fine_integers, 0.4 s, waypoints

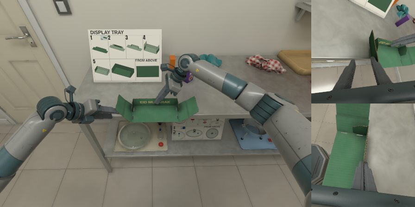R 691 -7 895, -1 50 -86, 100 1 0, 1. L 593 197 909, 51 -53 -68, 2 -79 62, 46. Base. Head 0 46. Camera 136 2 1451, 69 0 -72, 0 -100 0
69106,-699,89479,-19100,-19339,-5107,81,59252,19700,90919,24042,2474,6487,4551,0,0,0,-13,7996

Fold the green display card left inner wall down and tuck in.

71024,-689,89504,-19094,-19364,-5120,44,61208,17203,93995,28720,926,6381,4547,4,-6,4,-8,7994
